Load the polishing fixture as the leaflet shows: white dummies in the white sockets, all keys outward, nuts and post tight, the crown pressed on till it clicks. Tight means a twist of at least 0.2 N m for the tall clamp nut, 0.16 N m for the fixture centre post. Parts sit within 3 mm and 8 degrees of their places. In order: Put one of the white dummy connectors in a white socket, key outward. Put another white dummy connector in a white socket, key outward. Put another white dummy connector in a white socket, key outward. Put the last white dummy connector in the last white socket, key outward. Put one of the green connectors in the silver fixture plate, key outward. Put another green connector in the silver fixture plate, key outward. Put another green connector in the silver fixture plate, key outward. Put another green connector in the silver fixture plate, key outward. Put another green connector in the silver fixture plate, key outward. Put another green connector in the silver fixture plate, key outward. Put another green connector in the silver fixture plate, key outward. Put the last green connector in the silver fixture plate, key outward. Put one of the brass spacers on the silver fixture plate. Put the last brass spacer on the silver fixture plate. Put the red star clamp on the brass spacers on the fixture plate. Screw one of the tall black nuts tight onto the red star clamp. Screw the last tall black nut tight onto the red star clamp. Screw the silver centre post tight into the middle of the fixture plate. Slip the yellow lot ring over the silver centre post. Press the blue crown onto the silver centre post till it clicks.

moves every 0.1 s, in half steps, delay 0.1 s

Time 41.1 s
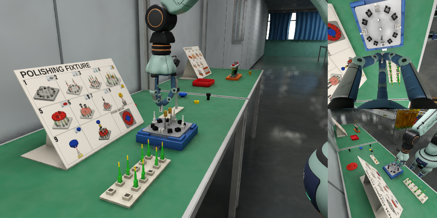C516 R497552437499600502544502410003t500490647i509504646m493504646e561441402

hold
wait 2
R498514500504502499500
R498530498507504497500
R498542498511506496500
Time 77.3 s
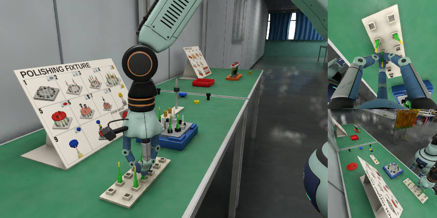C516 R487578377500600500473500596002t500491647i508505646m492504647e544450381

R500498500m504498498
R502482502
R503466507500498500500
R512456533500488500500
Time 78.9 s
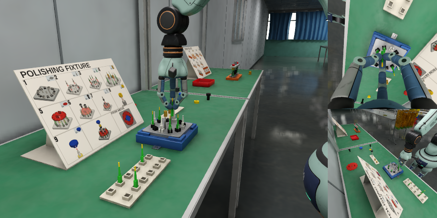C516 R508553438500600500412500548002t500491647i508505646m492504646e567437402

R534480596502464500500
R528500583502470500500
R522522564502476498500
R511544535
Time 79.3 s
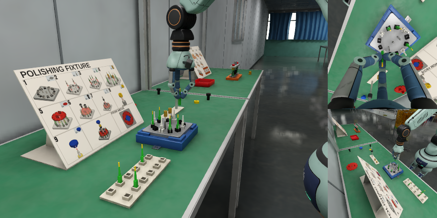C516 R515553456500600500404500527002t500491647i508505646m492504646e567439409

R504556511500496500500
R500556498
R498544498502500500500
R498524498
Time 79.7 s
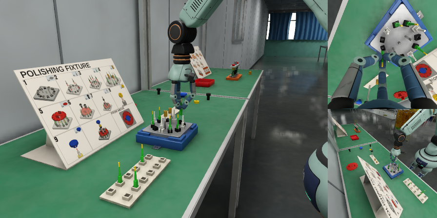C516 R515564457500600500403500525002t500491647i508505646m492504646e563444413

hold
hold
hold
hold
R498504500500492498500
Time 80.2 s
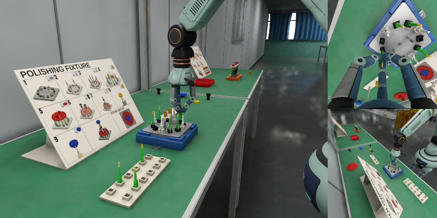C516 R515565457500600500403500525002t500491647i508505646m492504646e563444413

R496508497503484496500
R498508498502488498500
R500508500
R500510500
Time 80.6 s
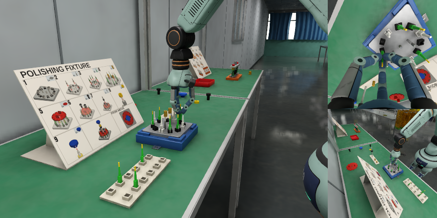C516 R515566457501600502402501517002t500491647i508505646m492504646e562445414

R500514500
R500514500
R500514500
hold
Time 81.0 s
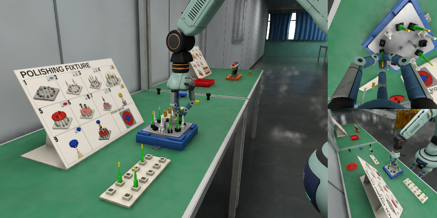C516 R515569457501600501402501517002t500491647i508505646m492504646e561446414

R500504500
hold
R500500500
Rt500502499m503498498
Rt500501500i499500500m501499500
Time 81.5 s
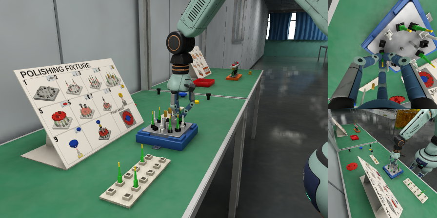C516 R515570457501600501402501518002t500491647i508505646m492504646e561447415

Rt500499500i501501500m499501500
Rt500497500i503502500m497502500
R500496500t500495500i505502500m496503500
R500480500t500493500i506503500m494504500
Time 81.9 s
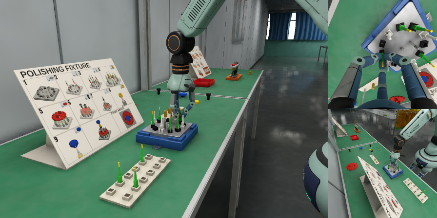C516 R515570457501600501402501518008t500488647i511506646m490506647e561447414

R498462498t500495500i504502500m496503500
R494444489
R489438473
R479462443500502500500
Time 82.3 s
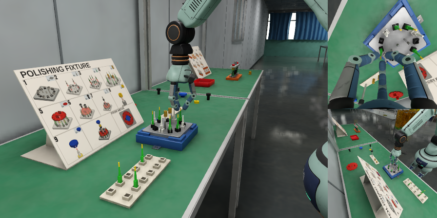C516 R514558454501600502402500518017t500483647i514508646m486508647e565441410

R470492415498504500500
R466510404498504500500
R466514404500504500500
R463516401500506500500
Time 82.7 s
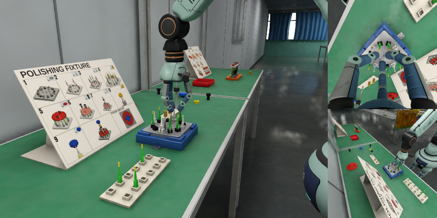C516 R507559434501600502402500521017t500483647i514508646m486509647e563439401

R461516398498506502500
R461514398498504502500
R465510399498504502500
R465510399498504502500
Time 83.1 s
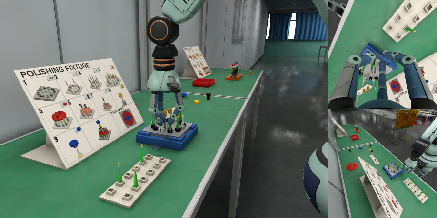C516 R498562412500600502403500524017t500483647i514508646m486509647e559440394

R465512399498506500500
R463514401498506500500
R461516400498504502500
R462514403498504502500
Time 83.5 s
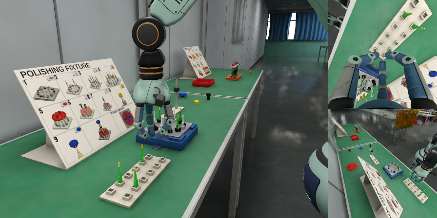C516 R490565390501600501404500528017t500483647i514508646m486509647e553443386

R462514405498504502500
R467528418498504502500
R476540434
R487540463500502502500
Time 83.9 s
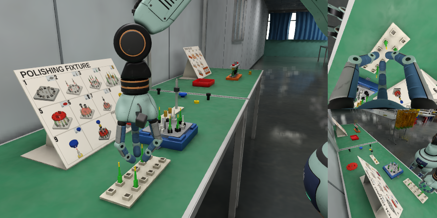C516 R483571371500600501405500531017t500483647i514508646m486509647e546448378

R496534487
R500520500
hold
R500502500
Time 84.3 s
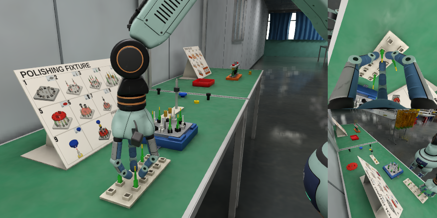C516 R483575370500600501405499531017t500483647i514508646m486509647e543451377

hold
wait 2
R503506496
R505512493t500504500i496498500m503498500
R505514495t500504498i496498498m504497498
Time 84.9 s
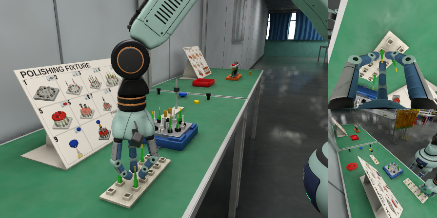C516 R483576369499600500405499531017t500483647i514508646m486509647e543451377

R502510498t500504500i497498500m503498500
Rt500503499i497498499m503498499
Rt500500501i500500501m500500501
Rt500502499i497498499m503498499
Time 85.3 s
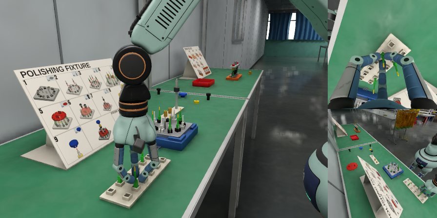C516 R483578369500600501405499531008t500488646i510506646m490506646e542452377

Rt500503501i497499501m503498501
Rt500504501i497498501
Rt500504501i501501501m499501501
Rt500505500
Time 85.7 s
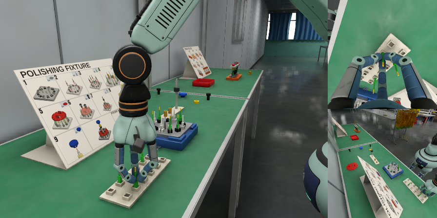C516 R483578369499600500405499531004t500491647i509505647m491505647e543452377

Rt500503498i495498497m505498497
Rt500502498i494496497m507496497
Rt500502498i493496497
Ri495497498
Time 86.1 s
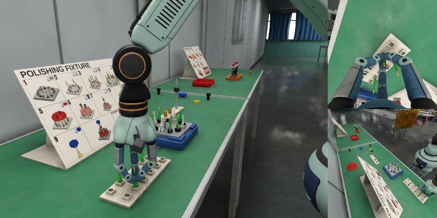C516 R483578369499600500405499531002t500493646i509504646m491504647e542452377

Rm505498498
hold
R500498500
R500484500
R502464502
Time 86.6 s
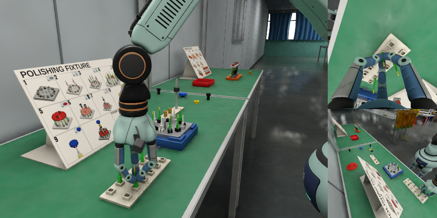C516 R483578369500600501405499531002t500493646i509504647m491504647e543451377

R503444515500494500500
R504434533500486500500
R507450558500476498500
R509476579500466498500
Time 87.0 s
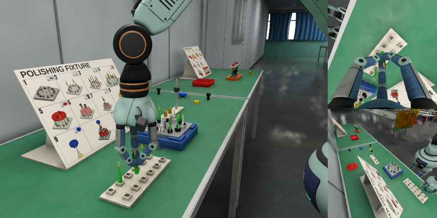C516 R484565374499600500403499524002t500493646i509504647m491504647e550445380

R509490587500464500500
R510490592500462500500
R510490592500462498500
R510492592500462498500
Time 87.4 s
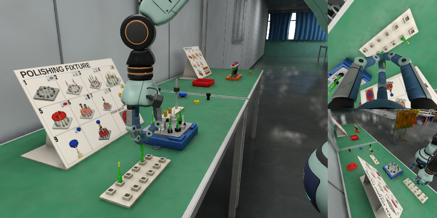C516 R486563394499600500400499496002t500493646i509504647m491504647e552444388

R510492592502462500500
R513490590502462500500
R513490588502462500500
R511490590500462500500
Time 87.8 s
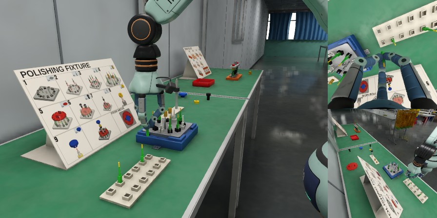C516 R489560414500600500405499468002t500493646i509504647m491504647e554444396

R510488592500462500500
R511492590502464500500
R512502584502466500500
R510516575502468498500t500502499m505497497
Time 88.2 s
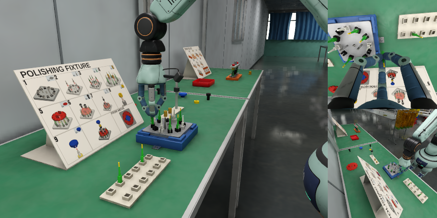C516 R491559433499600499418499443002t500493646i509504647m491504647e555446404

R505530546502480498500
R501534515
R500522500
hold
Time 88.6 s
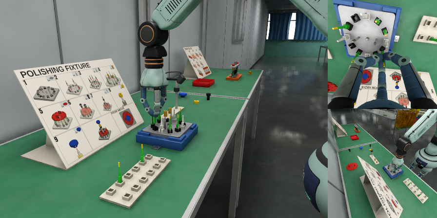C516 R492565442500600500425500434002t500493646i509504647m491503647e552450408

hold
hold
hold
R502504502493500505500
R503506507486500507500
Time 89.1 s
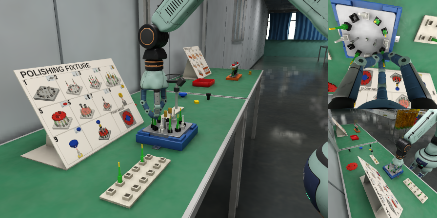C516 R492565441500600500425499434002t500493646i509504647m491503647e553450408

R505508507
R502510502
R500512500
R498512500
